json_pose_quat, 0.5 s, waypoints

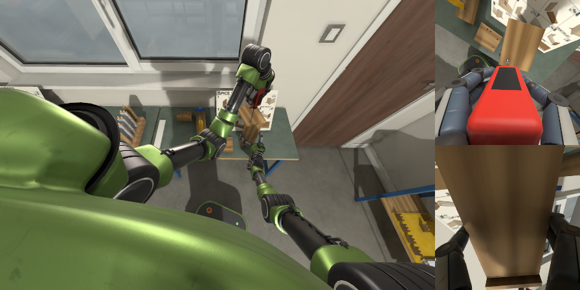R 663 35 131, 74 68 2, -68 74 0, 116, tips 0 -70 146, 12 64 147, -12 64 147. L 647 62 436, 0 3 -100, 77 -63 -2, 35, tips 0 25 144, 12 -28 146, -12 -26 146. Base. Camera 91 26 955, 43 19 -88, 40 -92 0
{"right": {"position": [0.663, 0.035, 0.131], "rotation": [0.664, -0.255, 0.653, 0.259], "gripper": 0.116, "thumb": [0.000, -0.070, 0.146], "index": [0.012, 0.064, 0.147], "middle": [-0.012, 0.064, 0.147]}, "left": {"position": [0.647, 0.062, 0.436], "rotation": [0.012, -0.904, -0.427, -0.005], "gripper": 0.035, "thumb": [0.000, 0.025, 0.144], "index": [0.012, -0.028, 0.146], "middle": [-0.012, -0.026, 0.146]}, "base": [0.000, 0.000, 0.000]}

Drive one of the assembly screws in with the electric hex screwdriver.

{"right": {"position": [0.664, 0.036, 0.130], "rotation": [0.661, -0.256, 0.656, 0.259], "gripper": 0.101, "thumb": [0.000, -0.031, 0.150], "index": [0.012, 0.022, 0.148], "middle": [-0.012, 0.022, 0.148]}, "left": {"position": [0.647, 0.063, 0.423], "rotation": [0.014, -0.906, -0.423, -0.003], "gripper": 0.020, "thumb": [0.000, -0.013, 0.124], "index": [0.012, 0.005, 0.133], "middle": [-0.012, 0.006, 0.134]}}
